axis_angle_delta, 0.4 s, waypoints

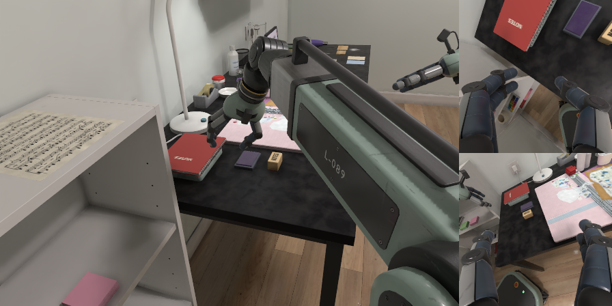R 552 -303 247, 61 62 -50, 54 -78 -31, 126, tips 0 -75 146, 12 74 147, -12 74 147. L 637 139 173, 41 22 -89, -26 -90 -35, 57, tips 0 39 146, 12 -35 147, -12 -35 147. Camera -8 399 562, 79 -32 -52, -41 -91 -7

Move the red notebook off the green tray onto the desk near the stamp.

right position: 0.0 0.0 0.0
left position: 8.0 -3.6 -4.6; rotation: 0.76 -0.14 -0.63 31.2; gripper: 5.5; thumb: 0.0 -0.2 0.0; index: 0.0 0.0 0.0; middle: 0.0 0.0 0.0
